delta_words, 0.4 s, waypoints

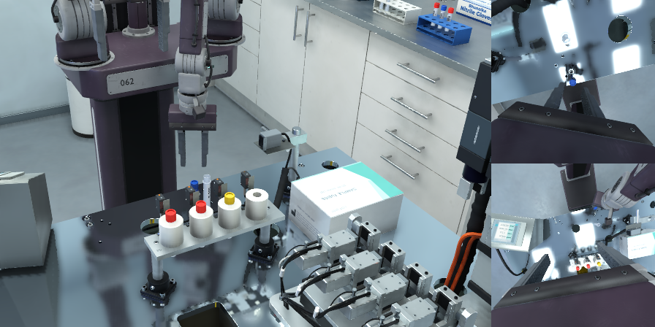R -200 404 1077, 0 100 0, 87 0 49, 110. L -103 758 1258, 0 100 0, -100 0 -3, 40. Camera 840, 2 52 86, 100 -3 0

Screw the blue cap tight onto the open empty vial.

R right 0 L right 1 down 68 away 2 tipaway 0
